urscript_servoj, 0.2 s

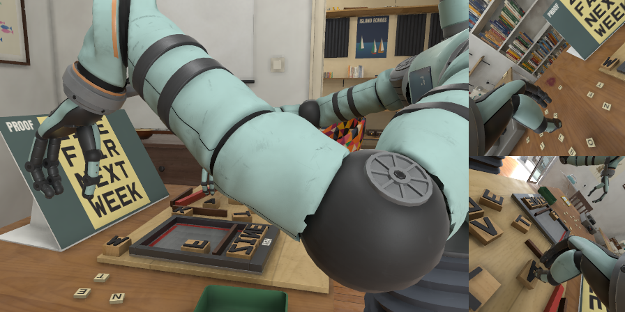R joints 70 44 -51 70 128 -86 -39, 577 -134 66, 0 1 -100, -8 100 1, 14, tips 13 26 104, 18 53 105, 3 53 106. L joints 43 61 -3 102 89 -108 57, 569 375 201, 0 0 -100, -100 0 0, 34, tips 12 -16 105, 18 -63 105, 3 -63 105. Torso joints 186. Base. Camera 261 720 313, 28 -94 -17, -96 -29 0
servoj([1.2165, 0.7724, -0.8866, 1.2217, 2.2340, -1.5092, -0.6884]) # right
rq_move(211) # right
set_thumb([0.013, 0.026, 0.104]) # right
set_index([0.018, 0.053, 0.105]) # right
set_middle([0.003, 0.053, 0.106]) # right
servoj([0.7590, 1.0650, -0.0438, 1.7813, 1.5454, -1.8767, 1.0034]) # left
rq_move(147) # left
set_thumb([0.012, -0.016, 0.105]) # left
set_index([0.018, -0.063, 0.105]) # left
set_middle([0.003, -0.063, 0.105]) # left
set_torso([0.186])
set_base([0.000, 0.000, 0.0000])

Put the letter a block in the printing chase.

servoj([1.2120, 0.7633, -0.8918, 1.2110, 2.2178, -1.5026, -0.6957]) # right
rq_move(210) # right
rq_move(145) # left
set_base([0.000, 0.000, 0.0002])
